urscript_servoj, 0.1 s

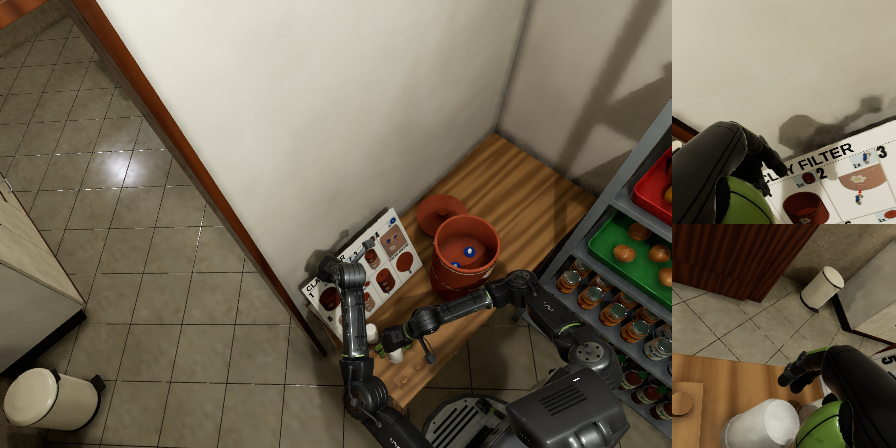R joints 54 24 -79 94 52 -51 10, 452 29 96, -1 0 -100, 50 87 0, 72, tips 15 4 124, 24 90 125, 6 92 125, -10 40 66, -21 39 59. L joints 84 2 -55 51 40 -85 52, 680 24 369, -3 -14 -99, -98 -19 5, 30, tips 15 -16 124, 15 -77 125, 7 -44 74, -10 -40 66, -21 -39 59. Torso joints 470. Base. Camera 194 260 1645, 42 -23 -88, -67 -74 -13
servoj([0.9412, 0.4241, -1.3748, 1.6462, 0.9016, -0.8940, 0.1680]) # right
rq_move(63) # right
set_thumb([0.015, 0.004, 0.124]) # right
set_index([0.024, 0.090, 0.125]) # right
set_middle([0.006, 0.092, 0.125]) # right
set_ring([-0.010, 0.040, 0.066]) # right
set_little([-0.021, 0.039, 0.059]) # right
servoj([1.4705, 0.0412, -0.9644, 0.8911, 0.6981, -1.4817, 0.8996]) # left
rq_move(176) # left
set_thumb([0.015, -0.016, 0.124]) # left
set_index([0.015, -0.077, 0.125]) # left
set_middle([0.007, -0.044, 0.074]) # left
set_ring([-0.010, -0.040, 0.066]) # left
set_little([-0.021, -0.039, 0.059]) # left
set_torso([0.470])
set_base([0.000, 0.000, 0.0000])

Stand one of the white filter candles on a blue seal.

servoj([0.9326, 0.4212, -1.3772, 1.6357, 0.8941, -0.8836, 0.1639]) # right
rq_move(64) # right
set_thumb([0.015, 0.003, 0.124]) # right
set_middle([0.006, 0.091, 0.125]) # right
set_ring([-0.010, 0.041, 0.065]) # right
rq_move(177) # left
set_index([0.015, -0.078, 0.125]) # left
set_ring([-0.010, -0.041, 0.065]) # left
set_little([-0.022, -0.039, 0.059]) # left
set_base([0.000, 0.000, 0.0003])
